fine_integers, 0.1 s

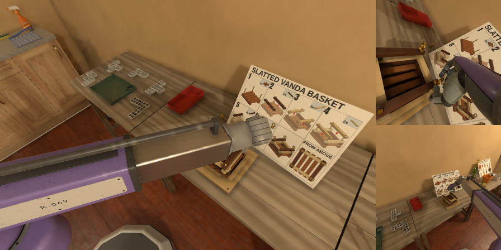R 667 -348 879, -1 -1 -100, 90 44 -1, 9, tips 18 27 104, 18 67 105, 7 36 87, -8 31 78, -18 32 70. Base. Camera 228 -480 1485, 51 45 -73, 54 -83 -14
66718,-34821,87881,-16624,-26644,230,926,1754,2747,10411,1761,6720,10516,657,3626,8682,-850,3100,7832,-1833,3199,7029,0,0,0

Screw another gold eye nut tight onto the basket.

66918,-34775,87892,-9030,-30078,-42,537,1754,2947,10411,1861,6220,10516,653,3638,8702,-850,3092,7799,-1774,3264,7064,6,-12,-1
